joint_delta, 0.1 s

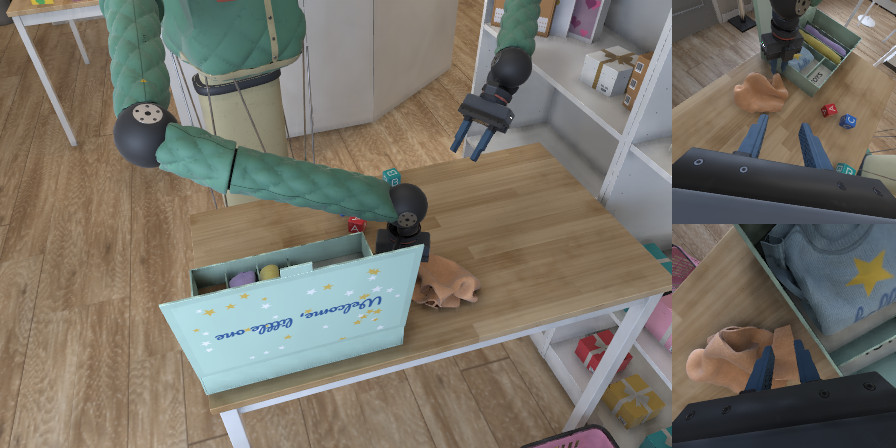R joints 77 14 -103 77 -99 72 99, 827 85 67, 0 0 -100, -54 -84 0, 28. L joints 74 73 -90 115 108 -40 -43, 701 317 247, 26 -66 -71, -93 -36 0, 44. Torso joints 836. Base. Camera 1492 -335 962, -67 28 -68, 42 91 -4

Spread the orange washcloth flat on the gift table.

R495502498503494492493500
